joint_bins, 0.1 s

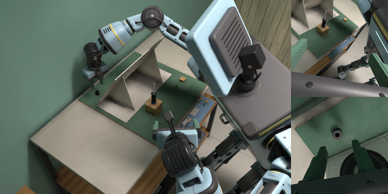R joints -23 134 19 73 -52 62 -108, 560 -515 86, 2 -4 -100, -94 -34 0, 44. L joints 108 30 -38 99 -51 88 -25, 411 57 383, -36 -80 -48, -93 36 10, 110. Torso joints 380. Base. Camera 691 540 1103, -24 -64 -73, -94 35 0

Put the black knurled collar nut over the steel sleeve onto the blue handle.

124 128 129 125 129 126 127 102 128 128 128 128 128 128 128 255 128 128 128 128
